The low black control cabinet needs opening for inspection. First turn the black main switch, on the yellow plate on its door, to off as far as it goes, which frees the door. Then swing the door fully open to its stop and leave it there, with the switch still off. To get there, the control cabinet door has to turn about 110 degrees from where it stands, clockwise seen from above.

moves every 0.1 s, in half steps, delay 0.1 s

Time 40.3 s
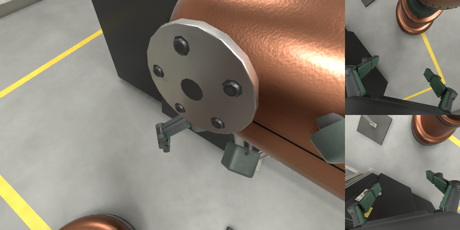C560 R519578279500600500402500482138e569501205 L414551282500600500402500482138e332521280

hold
R505502514500496497500
R514508536503492494460
R528514567505486490460
R541522590506480486460
R555532605509472483460
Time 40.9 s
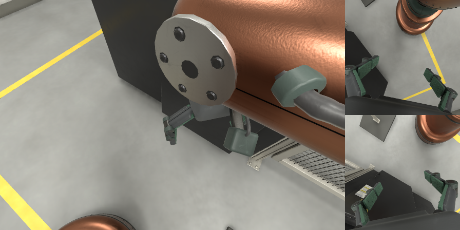C560 R521579284503600501403503478131e568498210 L414551282500600500402500482138e332521280

R566548608513464482460
R579566587518456481460e481456553
R589586556522450482460
R591594530525444482460
R589592518526438481460
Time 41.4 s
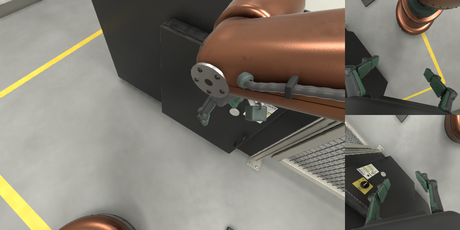C560 R539594306515598515416521449082e564487226 L414551282500600500402500482138e332521280

R574570521529432475460
R556544530528430468500
R536518538527432461500
R523498545525434454500
R516486546524440450500
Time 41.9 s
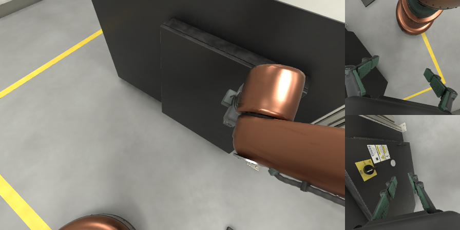C560 R553605313522588542459548422038e566490222 L414551282500600500402500482138e332521280

R509480541522444444500
R506478533522452438500
R502476526519458433500
R501476518516464430500
R497474514514470427500
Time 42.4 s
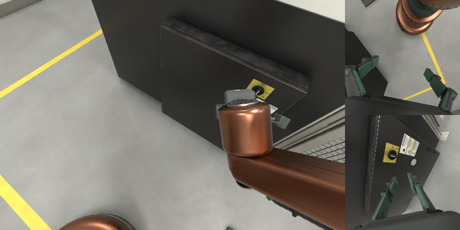C560 R556601321537565566518565426038e567500220 L414551282500600500402500482138e332521280

R496474507511476424500
R494474503508482421500
R496474498504490419500
R494476497501496419500
R494476497498500422500
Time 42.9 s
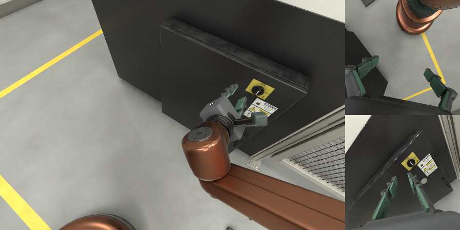C560 R555595322556532576563543435038e567520220 L414551282500600500402500482138e332521280

R496478496497504426500
R496480496495508436500
R496484496495508447500
R497490497495508463500
hold
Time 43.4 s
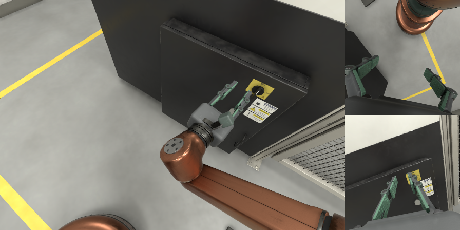C560 R553591322568503574573504432038e562538224 L414551282500600500402500482138e332521280

hold
R501498499
hold
hold
hold
R500502500 L499500499
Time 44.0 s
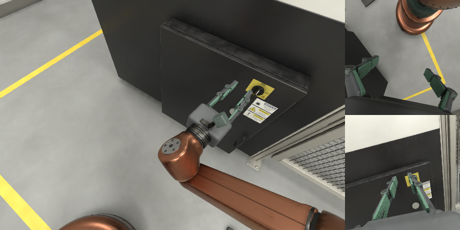C560 R554591321569500572572500431038e561541225 L414551282500600500402500482138e332521280

R500512500e499520490 L499512499e491494505
R500530500e496546479 L499530501e484496512
R499550499497500500500e492572469 L499550501e480504519
R500562500e488584467 L499562501499500499500e481514521
R500558500e490578471 L500558500e485520522
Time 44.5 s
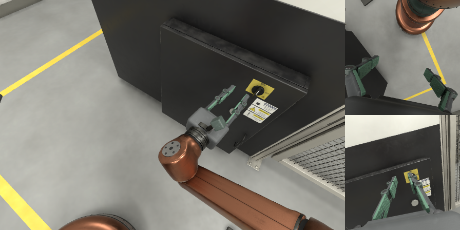C560 R554597322569501572572499431038e560548222 L414558282500600500402500482138e330521282

R499550499e491572476 L500550500e489520524
R499544499e492570474 L500544500e494518525
R499536499503498500500e491568470 L499536499500500500500e495512527
Re488558464 Le494494517
R500502500 L500504497
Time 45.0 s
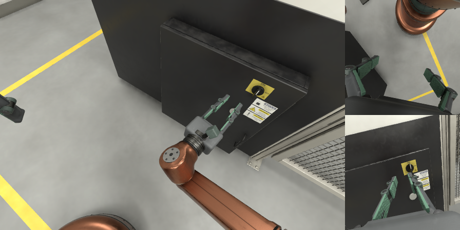C560 R554608322569501573573500431038e558565215 L414569282500600500402500482138e327525287

R501494499501500499500
L500500497500500500500
hold
hold
R516502499500496500500
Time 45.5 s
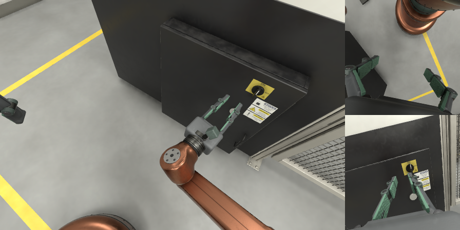C560 R554608322569500573573500431038e557569212 L414569282500600500402500482138e327524288

R534502501501492501500
R558502503500486500500
R571502505500482500500
R582502514500482500500
R581502525500484500500
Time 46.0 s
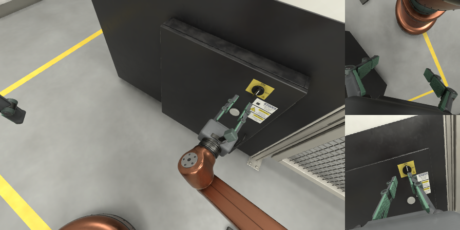C560 R562608322563500577577500437038e561560210 L414569282500600500402500482138e327524288

R570500539500490500500
R554500545500494500500
R534498542
R525498532500500500462
L499498499
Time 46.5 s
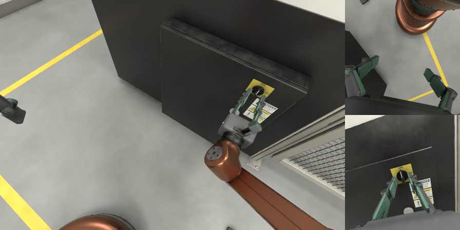C560 R577609331557499582582501443038e563553214 L414569282500600500402500482138e327524288

R505498506
hold
hold
hold
hold
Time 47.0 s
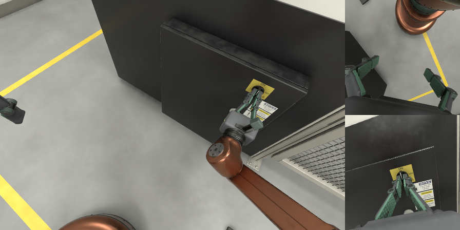C560 R578609332557499582582500443008e563553215 L414569282500600500402500482138e327524288

hold
hold
hold
R500500500501500504500
R500500500512500519500
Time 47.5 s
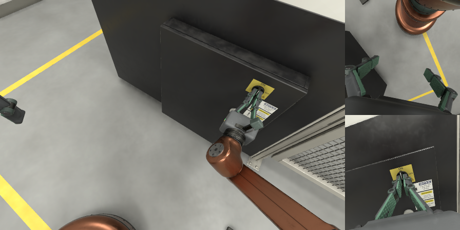C560 R578609332557499582582500443008e563553215 L414569282500600500402500482138e327524288

R499500499527500540500
R499500499546500569500
R499500499561500591500e487536466
R499500499572500605500
R500500500575500608500
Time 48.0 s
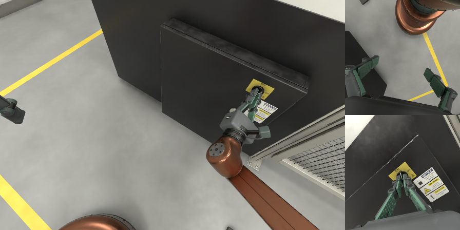C560 R578609332557500582571551451008e562557211 L414569282500600500402500482138e327524288

R500500497573500607500e476550462
R500500497569500603500
R500500497560500587500
R500500497546500569500
R500500500527500540500
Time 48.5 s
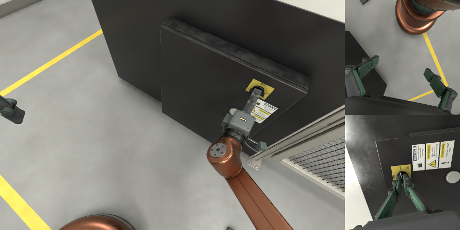C560 R578609332556500583508600495008e557568203 L414569282500600500402500482138e327524289

hold
R500500500504502507500
hold
hold
R499500499504502507515
hold
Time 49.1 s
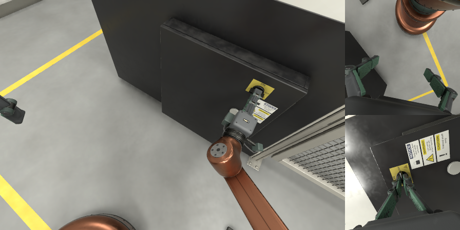C560 R578609332557500582498600501008e555570201 L414569282500600500402500482138e327524289

hold
R500498500501500501500
R499498496
R486498480497500494500
R470500457492500488521e502486473
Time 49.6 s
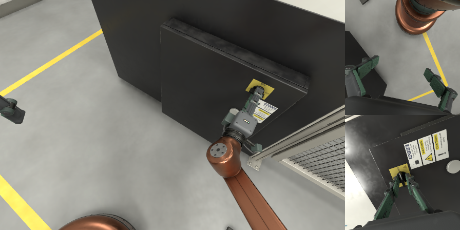C560 R578609332557500582495600503023e555571201 L414569282500600500402500482138e327524289

R460510434484500480500
R461528424474500472500
R481564430457500463500
R505598444443500457500e506486495
R521622455432498454500e509488516
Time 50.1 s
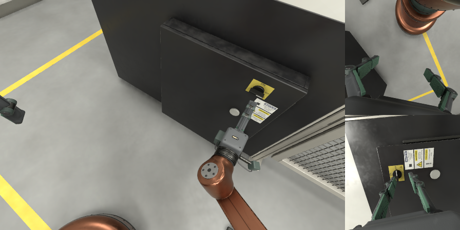C560 R572616318558506582515597482044e555567193 L414569282500600500402500482138e327524288

R531632460428496455500e511492526
R532636464428492458500e509496533
R534638466426488460500
R532636470426484462500
R531636474425480464500
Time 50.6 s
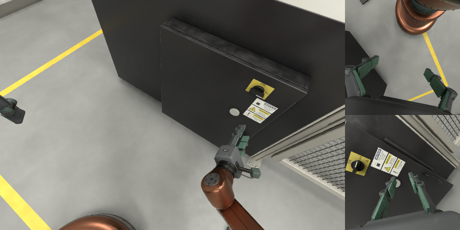C560 R578643310559527576544568442044e557566198 L414569282500600500402500482138e327524288

R529638484426476465500
R531638495429474468500
R539634513437474474500
R546624531448478480500
R551602545465484489500
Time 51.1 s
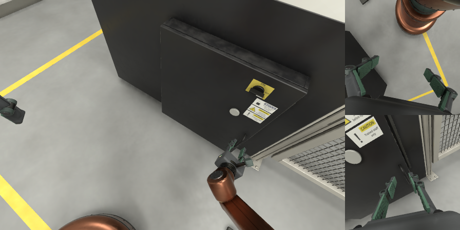C560 R586678308556552564570511430044e555573211 L414569282500600500402500482138e327524288

R549576550
R543550542492498500500
R530534532496500501460
R518518519499502501460
R508506509499502501460
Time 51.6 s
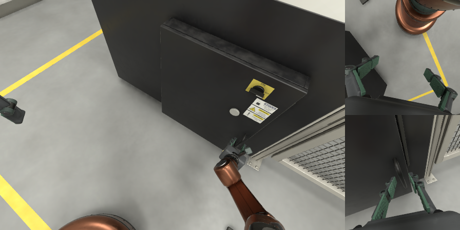C560 R596693318555557561574500433042e545585226 L414569282500600500402500482138e327524288

R501500501500500500461
R499500499500500500500
hold
hold
hold
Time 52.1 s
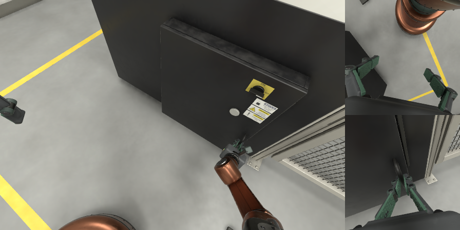C560 R597693318555557561574500433011e544586228 L414569282500600500402500482138e327524288

hold
hold
hold
hold
R488498487
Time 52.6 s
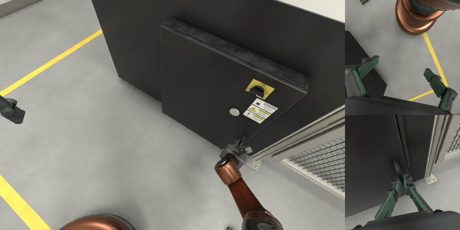C560 R596693318555557561574500433010e544586228 L414569282500600500402500482138e327524288

R474498470501498499500
R456498451501496499500
R441498437503492497500
R429500427504492499500
R420500424504492499500
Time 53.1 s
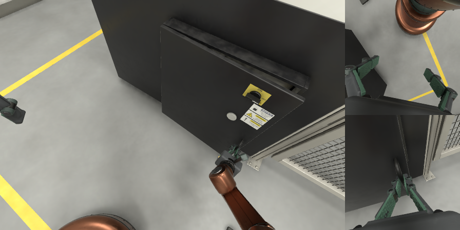C560 R589693310555556562575500434011e546584221 L414569282500600500402500482138e327524288

R410500422504492499500e510488444
R403500421504490499500
R398500423504490499500
R395500429504490499500
R390500433506490497500
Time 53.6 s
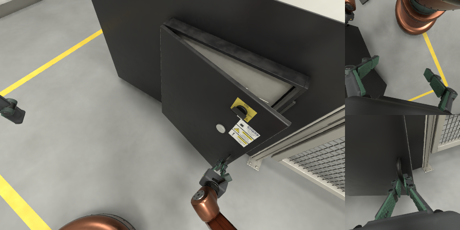C560 R568693292553553566578500438011e548582208 L414569282500600500402500482138e327524288

R389500437506490497500
R384500441506490497500
R381500447506490497500
R378500452506490497500
R377500457504490499500
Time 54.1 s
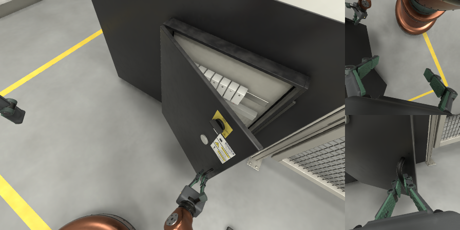C560 R545693280550550571582500442011e543587197 L414569282500600500402500482138e327524288

R379500462504490499500
R382500468504492499500e459532483
R393500474504492499500
R406500482504492499500
R424500486
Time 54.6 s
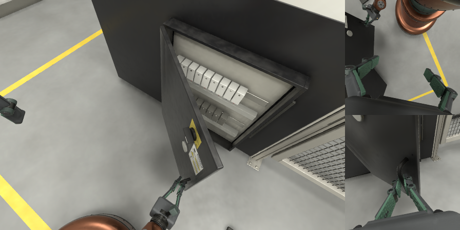C560 R517693271547547575585500447010e533594191 L414569282500600500402500482138e327524288

R438500490501494499500
R462500492
R482500495
hold
hold
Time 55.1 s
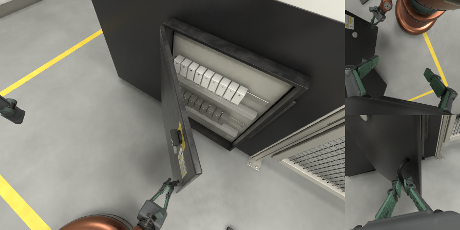C560 R507693270546545577586500449010e527599189 L414569282500600500402500482138e327524288

R500500497500498500514
R500500497500498500512
hold
hold
R500498497
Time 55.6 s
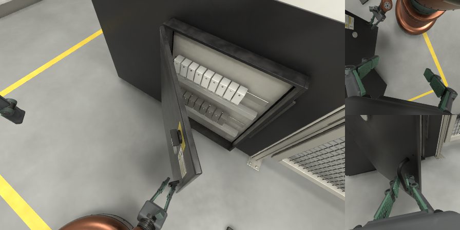C560 R507693269545545577586500450022e527598189 L414569282500600500402500482138e327524288

R492490483
R484480466500498500500
R483474441500492500500
R494474426500482500500
R521484412500466500500
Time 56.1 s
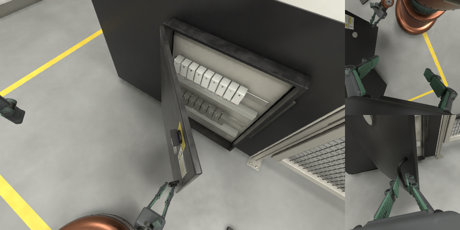C560 R504690262543546578588500452022e528596186 L414569282500600500402500482138e327524288

R549492412500452500478
R587500432500442500500
R612502461499438501500
R629504497499438501500
R626502529497442500500
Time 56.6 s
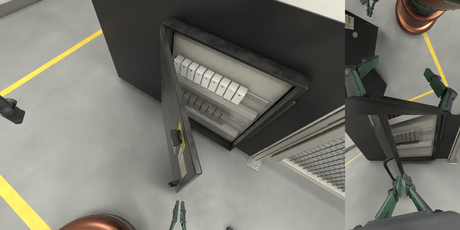C560 R519688247510546588599500489004e546580188 L414569282500600500402500482138e327524288

R598502572499446499500
R558502602499450499500
R501502612497460500500
R459500596497470500500
R426494556
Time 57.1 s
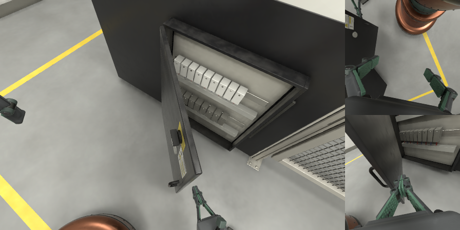C560 R533689264475546585596501528000e555572210 L414569282500600500402500482138e327524288

R412492517
R400488493e499502493
R389484490
R377482492
R369480495
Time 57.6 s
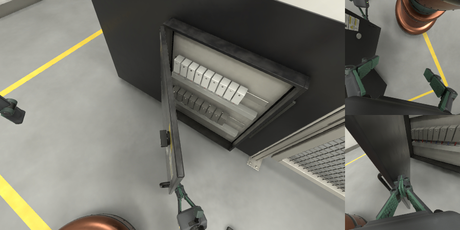C560 R512687268472547584595500532000e555572214 L414569282500600500402500482138e327524288

R361478501
R360478508
R360478514
R361478521500500500500
R363478530e452558487
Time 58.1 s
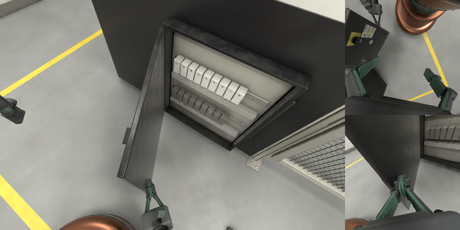C560 R481682269472547584595500531000e550579208 L414569282500600500402500482138e327524288

R363478535e446562493
R366478544501500501500e441564498
R367476548e434568499
R371476556e426568506
R374476561500500500500e422566513
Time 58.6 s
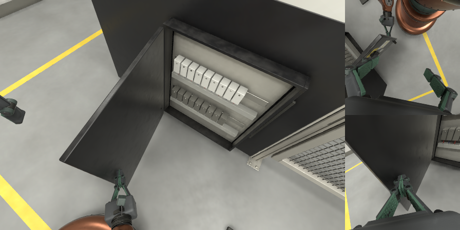C560 R451678278473547584595500531000e538593206 L414569282500600500402500482138e327524288

R378476568e416562522
R380476574e413560530
R384476579e411556540
R390476584500502500500e408550548
R398476587
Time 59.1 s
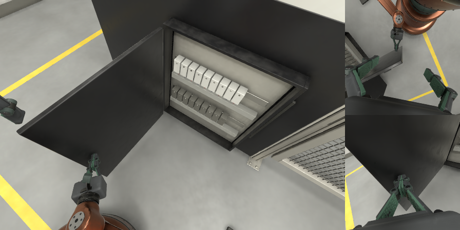C560 R423673295473547584595500530000e519608211 L414569282500600500402500482138e327524288

R404476588
R417480584
R428484576
R446486565
R457488551500502500500
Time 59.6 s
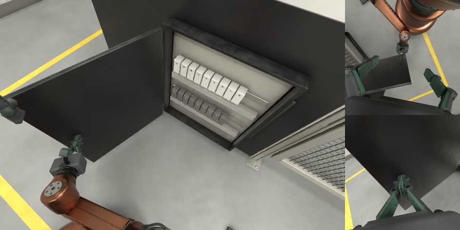C560 R404668314474547585596500529000e499615223 L414569282500600500402500482138e327524288

R469490540
R474494530
R484496521
R493498510
hold
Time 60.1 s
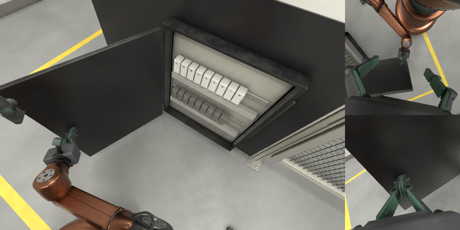C560 R398667321475547585596500528000e491616229 L414569282500600500402500482138e327524288

hold
R509492489 L500500500
R524486467500500503540
R543480438499500501540
R559478417500500500540
R565474409501500499540
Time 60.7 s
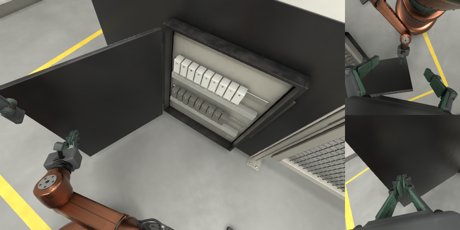C560 R403664314475548584596501528009e496616225 L414569282500600500402500482138e327524288

R565474409501500499540
R556476420501500501540
R546482438501502501538
R528490463
hold
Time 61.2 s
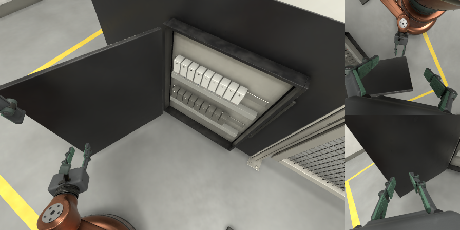C560 R415660297475547584596501529049e511611211 L414569282500600500402500482138e327524288

hold
hold
hold
hold
hold
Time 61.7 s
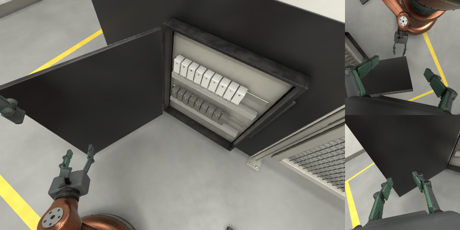C560 R416659295475547585596501528069e512611209 L414569282500600500402500482138e327524288

hold
hold
hold
hold
hold
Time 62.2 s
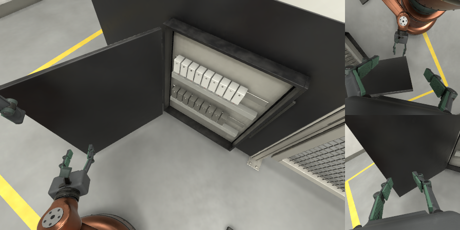C560 R416659295475547585596500528069e512611209 L414569282500600500402500482138e327524288

done
